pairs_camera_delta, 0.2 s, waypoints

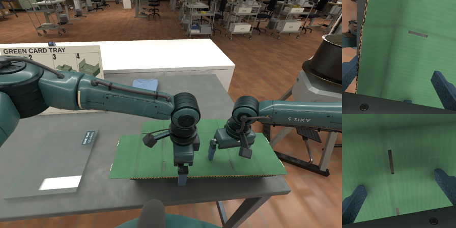R 200 145 548, 0 75 67, -99 10 -12, 110. L 28 148 469, 0 75 66, -3 -66 75, 110. Base. Head -6 41. Camera 485, 0 -75 -66

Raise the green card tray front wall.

R: position x=+0 y=+7 z=+3 rotation rx=-0.5 ry=-0.4 rz=-0.3 | L: position x=+1 y=+8 z=-3 rotation rx=-0.1 ry=+0.0 rz=+0.0 | base forward=+0 left=+0 turn_left=+0.0
